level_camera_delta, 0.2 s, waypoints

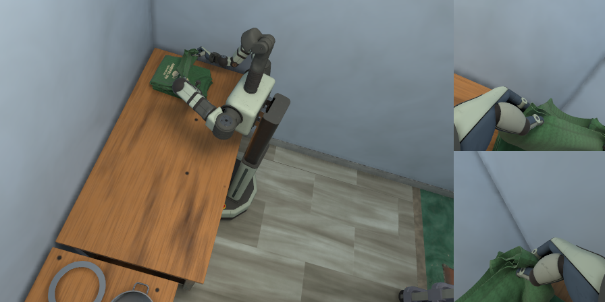R 21 1508 1505, -95 18 -27, -29 -7 96, 2, tips 14 29 105, 18 44 106, 3 42 108, -11 40 103. L -34 1505 1294, -6 18 98, 100 -5 7, 0, tips 17 -29 105, 18 -42 105, 4 -38 105, -11 -38 102. Base. Camera 1693, 14 87 47, 99 -16 0

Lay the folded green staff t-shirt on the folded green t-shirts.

R519516496501499501498t505543472i497472484m503483489r500499499 L518516495500500500500t502458473i497525485m501512493r500500500 B500500500
